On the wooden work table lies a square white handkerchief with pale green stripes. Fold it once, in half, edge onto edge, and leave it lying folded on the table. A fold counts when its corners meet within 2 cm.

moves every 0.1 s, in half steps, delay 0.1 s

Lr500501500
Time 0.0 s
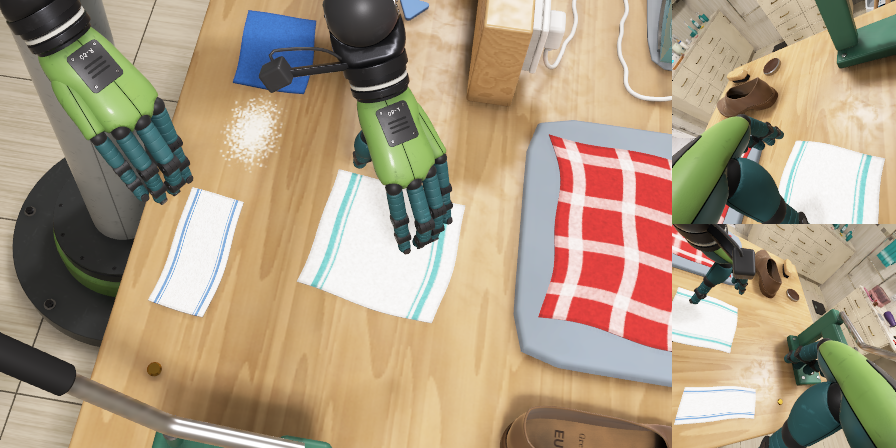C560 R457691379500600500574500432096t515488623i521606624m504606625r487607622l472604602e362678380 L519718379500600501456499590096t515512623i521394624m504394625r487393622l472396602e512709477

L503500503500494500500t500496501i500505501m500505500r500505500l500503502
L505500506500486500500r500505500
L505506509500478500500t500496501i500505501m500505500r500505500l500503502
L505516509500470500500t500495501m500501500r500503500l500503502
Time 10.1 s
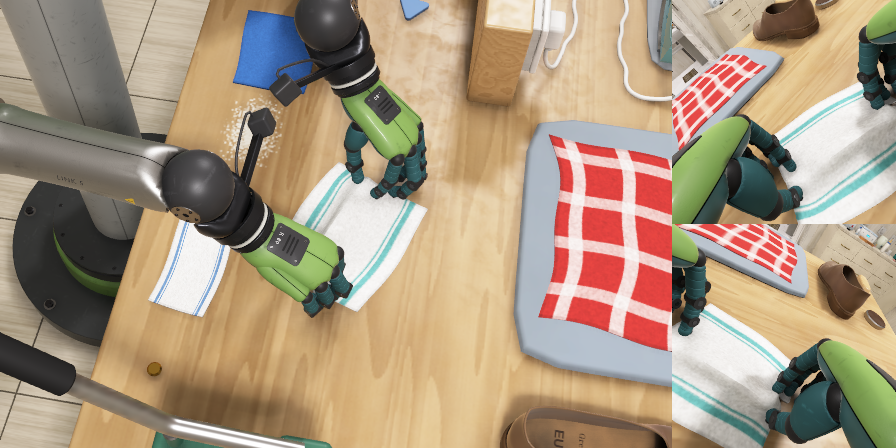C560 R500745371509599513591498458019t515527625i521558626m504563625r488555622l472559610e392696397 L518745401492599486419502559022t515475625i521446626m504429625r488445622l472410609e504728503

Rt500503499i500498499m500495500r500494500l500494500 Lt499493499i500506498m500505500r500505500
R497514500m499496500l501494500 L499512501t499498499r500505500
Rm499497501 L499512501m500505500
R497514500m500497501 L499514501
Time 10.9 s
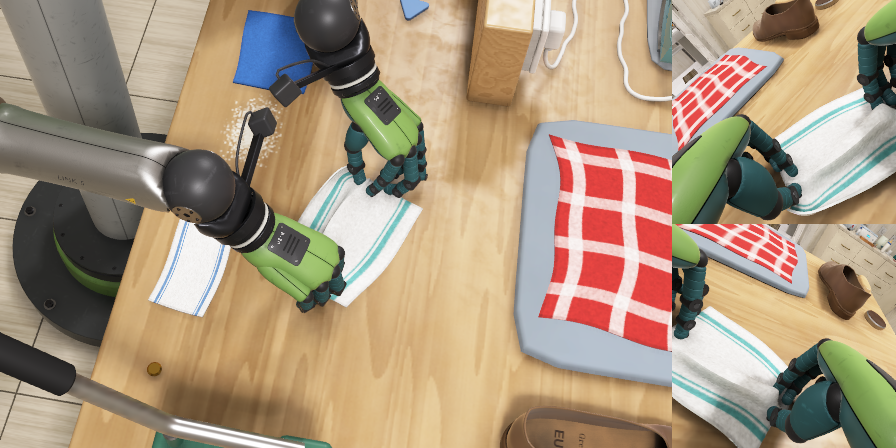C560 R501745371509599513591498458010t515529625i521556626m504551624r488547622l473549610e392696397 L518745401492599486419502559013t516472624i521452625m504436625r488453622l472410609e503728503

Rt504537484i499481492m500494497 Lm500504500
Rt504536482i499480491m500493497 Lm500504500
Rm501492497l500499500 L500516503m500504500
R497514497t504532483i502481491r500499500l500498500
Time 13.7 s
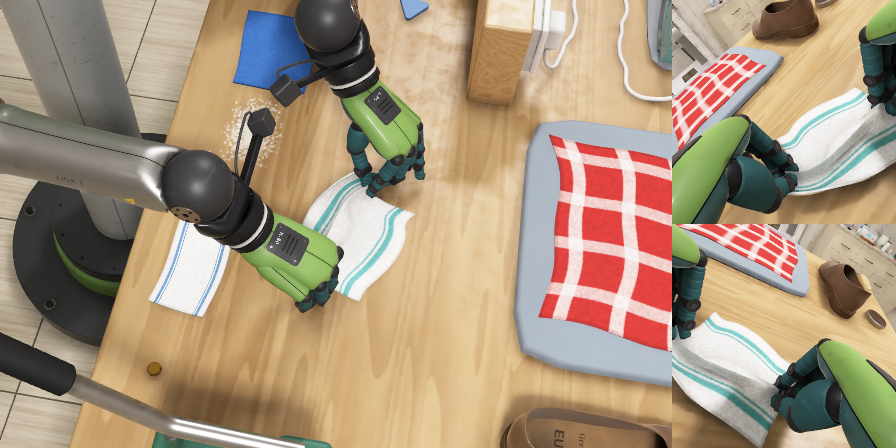C560 R500745371508599514591498458000t517543623i522555627m505540620r488547621l473549610e392696397 L518745401492599487419501559000t516460622i522450626m506460621r488453622l472412610e504728503

R494454500499504501500t502527486i497475489m500500501 L501452501500504500500t502475488i496520490m499501499
R491446502499508501500t501519492i497479492m500502502 L501446501500506500500t501482493i497516493m499499501l500498499
R490444507500512500500t500513495i498482493m500503502 L501446501500510500500t500489496i497513495m499498502
R484452512500514500500 L500450500500516500500t501489496
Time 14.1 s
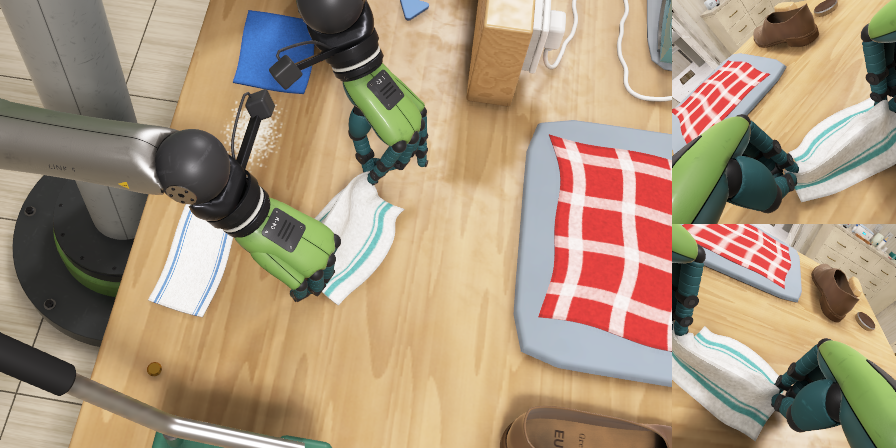C560 R499737371508599512589499455000t517543623i522556627m505541622r488547621l473549610e390693394 L518736402491599488421501561000t516460622i522449626m505460621r488453622l472412610e506725500

R480460513500518500500t501518493i496482493m500501501 L500460500500518500500
R481472515500518500500t501517494i496483494 L500470497499518501500t502487496
R482482513500516500500t501520491i496481492m500499500 L500480497499518501500
R490490509500512500500t501515494i497483494m500501501 L501490499500512500500
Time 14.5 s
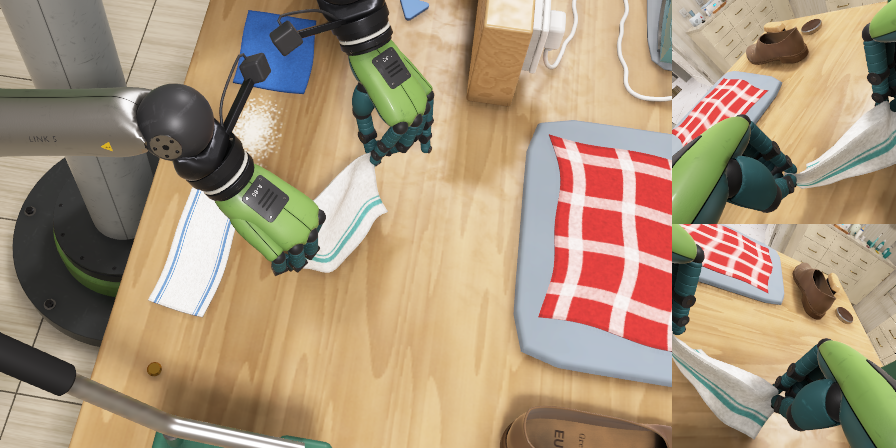C560 R495728373510599511583498444000t516542624i523555627m505541622r488547621l473549610e385692391 L518727402490599489429501571000t515461623i520449626m504459622r488453622l473413610e510722499

L500496500
R500500500501500501500 Lt502488495
hold
hold
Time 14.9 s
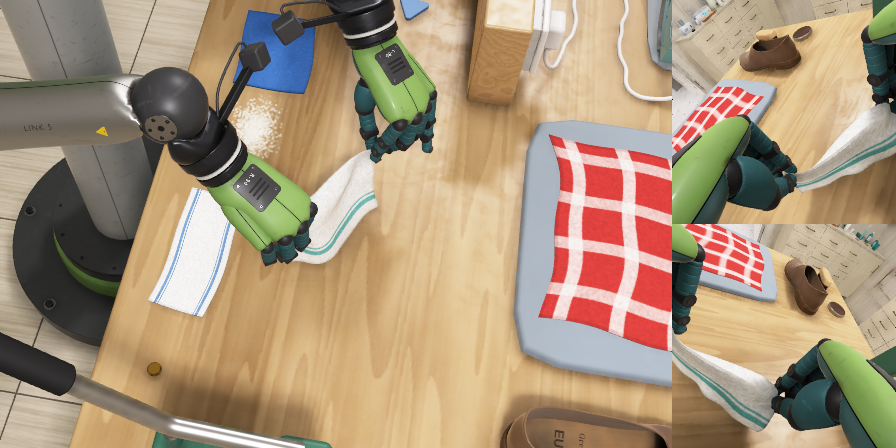C560 R494726375510599511580498440000t515542624i522554627m505541622r488547621l473549610e384693391 L518726401489599489433501574000t515460623i520449626m504459622r488453622l473413610e511721499

hold
hold
hold
hold
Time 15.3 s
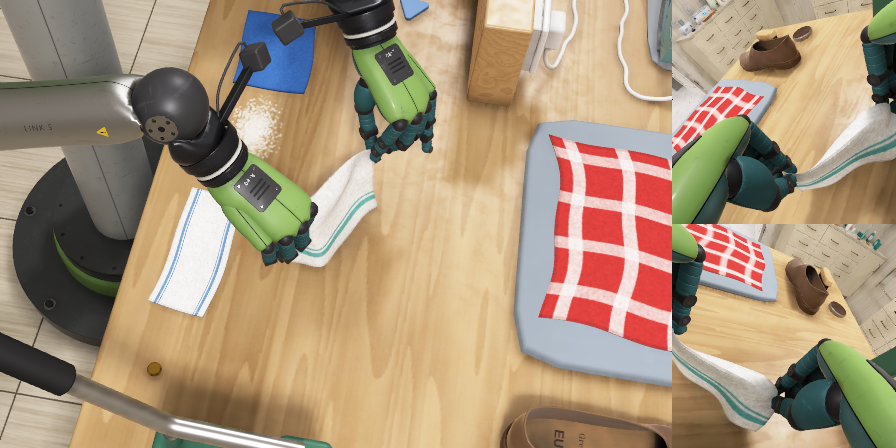C560 R494726375510599511580499440000t515542624i522554627m505541622r488547621l473549610e384693391 L518726401489599489433501574000t515460623i520449626m504459622r488453622l473413610e511721499

hold
hold
hold
R491492505500508500500 L500492500500508500500
R483484511500514500500 L497484500500516500500
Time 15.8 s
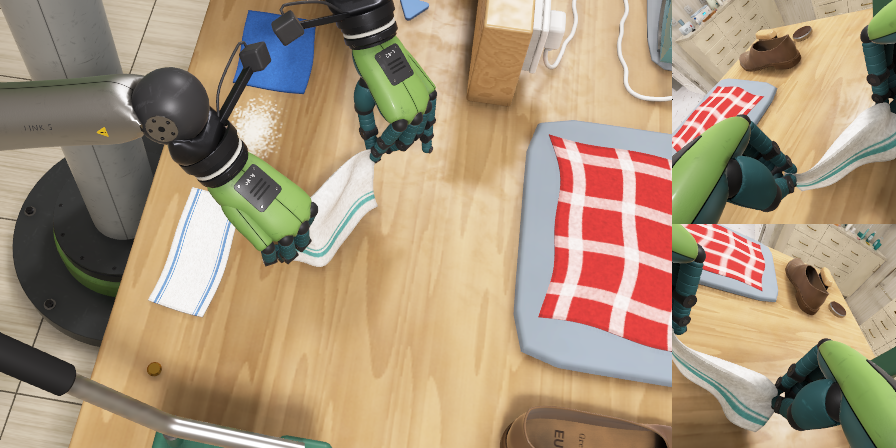C560 R494726375510599511580499439000t515542624i522554627m505541622r488547621l473549610e384693391 L518726401489599490434501575000t515460623i520449626m504459622r488453622l473413610e511721499

R478486515500516500500e485498492 L497484500500518500500
R481492515500516500500 L497490500500516500500
R488496508500510500500
R496500504
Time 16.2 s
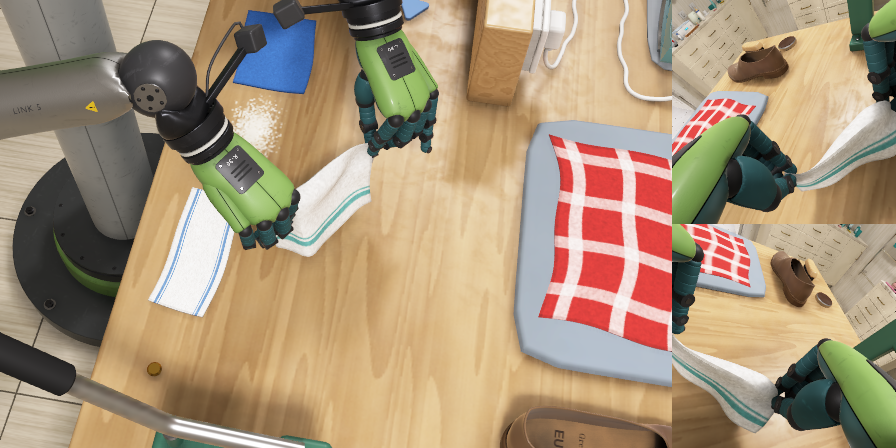C560 R489723377512599509572498430000t515542624i522554627m505541622r488547621l473549610e381693390 L517723402488599491443501582000t515460623i520449626m504459622r488453622l473413610e513719500

hold
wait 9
R501502499 L500502500
R503508497 L504510496
R505516493 L509516492
